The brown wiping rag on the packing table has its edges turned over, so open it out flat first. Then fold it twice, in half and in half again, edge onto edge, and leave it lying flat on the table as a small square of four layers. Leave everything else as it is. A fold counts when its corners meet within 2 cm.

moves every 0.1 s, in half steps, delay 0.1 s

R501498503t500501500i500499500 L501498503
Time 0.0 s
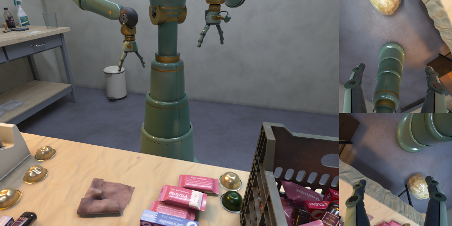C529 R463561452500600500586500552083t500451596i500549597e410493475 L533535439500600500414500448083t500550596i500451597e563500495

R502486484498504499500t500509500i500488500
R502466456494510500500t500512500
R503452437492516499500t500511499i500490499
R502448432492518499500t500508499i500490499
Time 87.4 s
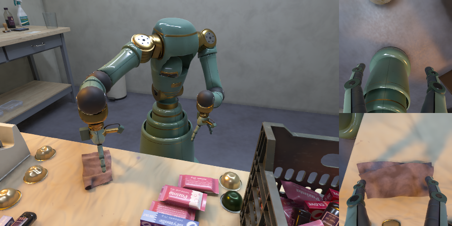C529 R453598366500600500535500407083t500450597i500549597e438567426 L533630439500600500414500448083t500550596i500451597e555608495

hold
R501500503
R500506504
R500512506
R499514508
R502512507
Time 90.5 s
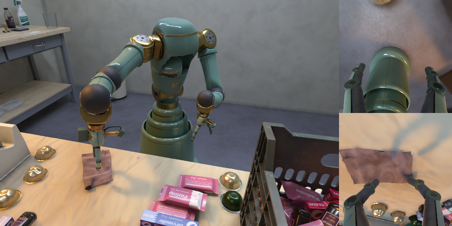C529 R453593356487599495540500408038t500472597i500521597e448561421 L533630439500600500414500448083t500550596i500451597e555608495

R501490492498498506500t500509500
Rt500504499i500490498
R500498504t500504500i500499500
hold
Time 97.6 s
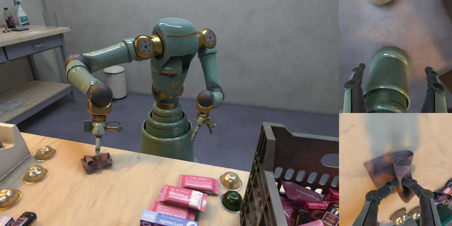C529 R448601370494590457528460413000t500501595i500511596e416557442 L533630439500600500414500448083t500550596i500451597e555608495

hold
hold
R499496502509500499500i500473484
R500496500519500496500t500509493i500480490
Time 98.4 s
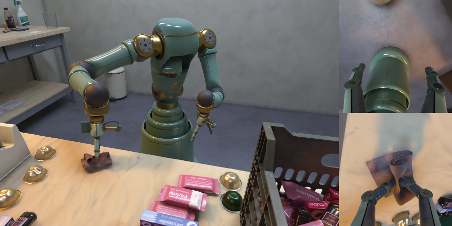C529 R448600370496596472526474407004t500494595i500509595e420563439 L533630439500600500414500448083t500550596i500451597e555608495

R500468500522500498500t500495500i500505501
R501470498520498499500
R499474491518492498500
R498478482516488498500
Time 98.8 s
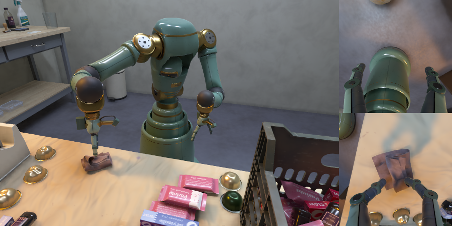C529 R448594370498599488526489404026t500481596i500518597e427565433 L533630439500600500414500448083t500550596i500451597e555608495

R497484475515484499500
R496488473511482500500
R498492484506486500500
R499496497
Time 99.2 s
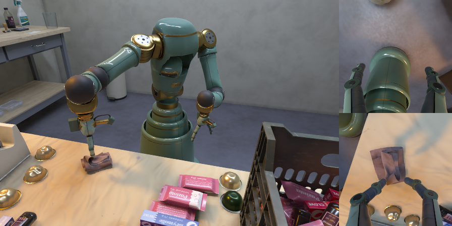C529 R447591365500600499537499407025t500481596i500518597e437563426 L533630439500600500414500448083t500550596i500451597e555608495

hold
hold
R492508505501502498500t500494500i500506500
R482518508501502496500t500493500i500508500
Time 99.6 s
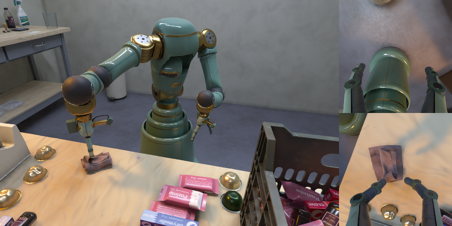C529 R447591364500600500540500408025t500481596i500518597e438562425 L533630439500600500414500448083t500550596i500451597e555608495

R481522510501500496500i500507500
R488522508500500496500
R495524507
R499526508
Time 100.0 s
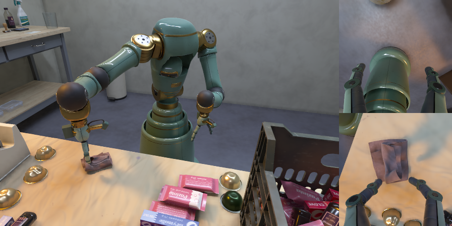C529 R444596365503600501539500408039t500475596i500525597e436564426 L533630439500600500414500448083t500550596i500451597e555608495

R498520510
R496510511
R494502517
R494498521
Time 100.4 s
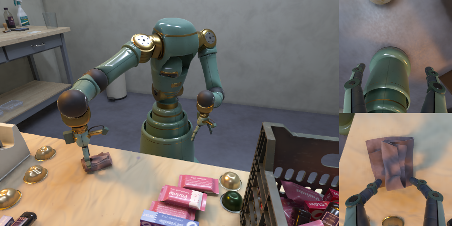C529 R443600366503600501539500408040t500475596i500525597e434566428 L533630439500600500414500448083t500550596i500451597e555608495

R496492522
R500486522
R501484520
R498486521
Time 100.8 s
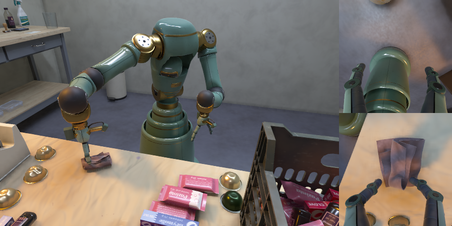C529 R442599370503600501539500408040t500475596i500525597e429566431 L533630439500600500414500448083t500550596i500451597e555608495

R496490522
R497492520
R499494513
hold
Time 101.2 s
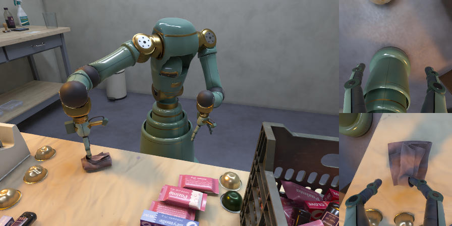C529 R442597373503600501539500408040t500475596i500525597e425565434 L533630439500600500414500448083t500550596i500451597e555608495

R500498504
hold
hold
R504502495
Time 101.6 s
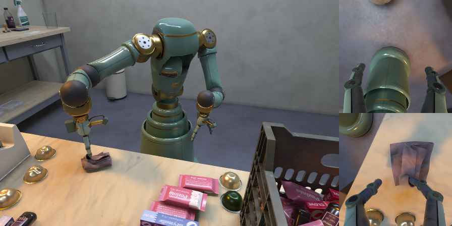C529 R442597374503600501539500408040t500475596i500525597e425564434 L533630439500600500414500448083t500550596i500451597e555608495

R508504486
R510502480501500498500
R510498480501498496500
R508492479503500493500
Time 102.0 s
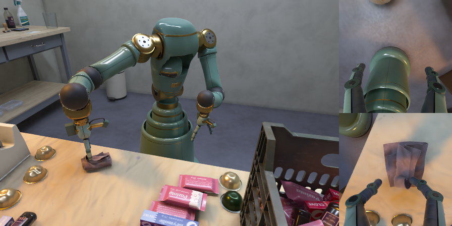C529 R443598371504600502539500408040t500475596i500525597e429566432 L533630439500600500414500448083t500550596i500451597e555608495

R507488481504500491500
R505484482504500491500
R501480485504500491500
R500484494
